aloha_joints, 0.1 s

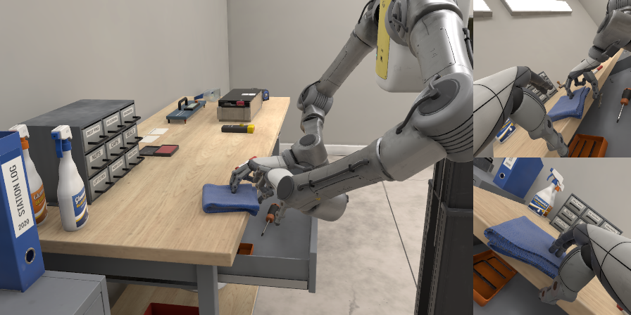R joints 35 20 -97 95 -36 -77 105, 489 67 159, 46 11 -88, 86 20 47, 71, tips 12 8 134, 26 95 135, 7 95 135, -11 43 71. L joints -3 72 -42 110 -159 -24 -153, 402 252 229, 44 -50 -74, -49 56 -67, 104, tips 9 10 133, 26 -112 135, 7 -112 135, -11 -44 71. Torso joints 923. Camera 282 1288 688, 18 -93 -32, -98 -18 -3
[-0.044, 1.265, -0.729, 1.916, -2.775, -0.417, -2.665, 1.00, 0.009, 0.010, 0.133, 0.026, -0.112, 0.135, 0.007, -0.112, 0.135, -0.011, -0.044, 0.071, 0.616, 0.350, -1.686, 1.659, -0.620, -1.342, 1.839, 0.68, 0.012, 0.008, 0.134, 0.026, 0.095, 0.135, 0.007, 0.095, 0.135, -0.011, 0.043, 0.071, 0.923]

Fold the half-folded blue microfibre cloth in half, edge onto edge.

[-0.045, 1.265, -0.729, 1.916, -2.775, -0.418, -2.665, 1.00, 0.009, 0.010, 0.133, 0.026, -0.113, 0.135, 0.007, -0.112, 0.135, -0.011, -0.044, 0.072, 0.581, 0.316, -1.677, 1.656, -0.630, -1.414, 1.830, 0.67, 0.011, 0.008, 0.134, 0.025, 0.094, 0.135, 0.007, 0.093, 0.135, -0.011, 0.043, 0.071, 0.923]
